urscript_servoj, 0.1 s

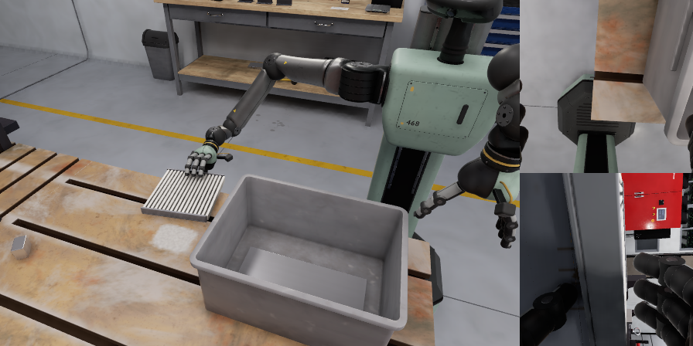R joints 96 119 -141 87 37 40 84, 370 -680 10, 98 16 -11, 11 1 99, 45, tips 0 -33 145, 23 30 146, 0 30 146, -23 30 147. L joints 138 3 -124 76 -71 55 -111, 557 25 236, -3 -4 -100, 2 -100 4, 126, tips 0 76 145, 23 -74 147, 0 -74 147, -23 -74 147. Torso joints 527. Camera 1119 -189 706, -75 -27 -61, -34 94 0
servoj([1.6787, 2.0777, -2.4684, 1.5133, 0.6522, 0.6947, 1.4652]) # right
rq_move(164) # right
set_thumb([0.000, -0.033, 0.145]) # right
set_index([0.023, 0.030, 0.146]) # right
set_middle([0.000, 0.030, 0.146]) # right
set_ring([-0.023, 0.030, 0.147]) # right
servoj([2.4017, 0.0550, -2.1728, 1.3345, -1.2386, 0.9644, -1.9329]) # left
rq_move(0) # left
set_thumb([0.000, 0.076, 0.145]) # left
set_index([0.023, -0.074, 0.147]) # left
set_middle([0.000, -0.074, 0.147]) # left
set_ring([-0.023, -0.074, 0.147]) # left
set_torso([0.527])

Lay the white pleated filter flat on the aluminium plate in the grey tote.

servoj([1.6791, 2.0771, -2.4671, 1.5112, 0.6538, 0.6989, 1.4637]) # right
rq_move(181) # right
set_thumb([0.000, -0.028, 0.145]) # right
set_index([0.023, 0.025, 0.146]) # right
set_middle([0.000, 0.025, 0.146]) # right
set_ring([-0.023, 0.025, 0.147]) # right
